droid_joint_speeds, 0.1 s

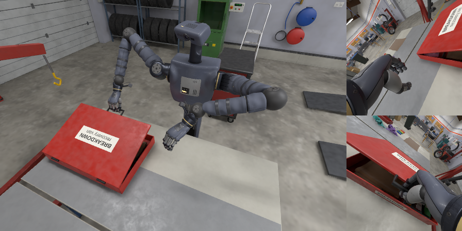R joints 39 131 -94 128 39 10 52, 247 -487 211, 10 10 -99, 100 0 10, 0, tips 16 41 123, 21 52 126, 4 46 123, -12 55 120, -28 53 110. L joints 114 33 -116 124 51 -44 75, 482 3 317, 14 -11 -98, -77 62 -18, 39, tips 15 -20 124, 21 -74 125, 4 -74 126, -13 -74 122, -27 -77 109. Torso joints 808. Base. Camera 972 177 982, -70 -24 -67, -33 95 1

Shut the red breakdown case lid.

[0.35, -0.17, -0.40, -0.09, -0.04, -0.12, -0.20, 1.00, 0.000, 0.000, 0.000, 0.000, 0.000, 0.000, 0.000, 0.000, 0.000, 0.000, 0.000, 0.000, 0.000, 0.000, 0.000, 0.00, 0.02, -0.01, 0.00, 0.00, 0.01, -0.01, 0.59, 0.000, 0.000, 0.000, 0.000, 0.000, 0.000, 0.000, 0.000, 0.000, 0.000, 0.000, 0.000, 0.000, 0.000, 0.000, -0.001, 0.000, 0.000, 0.00]
